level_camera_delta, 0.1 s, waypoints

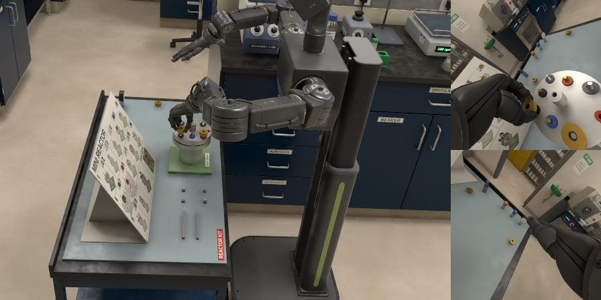R -41 938 1904, 0 100 1, -100 0 -5, 24, tips 46 87 62, 23 120 82, 4 126 89, -15 122 82, -33 103 72. L -66 969 1496, 0 100 0, 89 0 -46, 18, tips 13 -22 105, 21 -51 105, 5 -54 105, -9 -36 47, -18 -35 43. Base. Camera 1146, 5 57 82, 100 -8 0

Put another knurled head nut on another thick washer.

R500500499500500500499t500500500i500500500m500503496r500500500l500499500 L500505500500501500485t502481494i498510496m500508496r501501500l501501501 B500500500
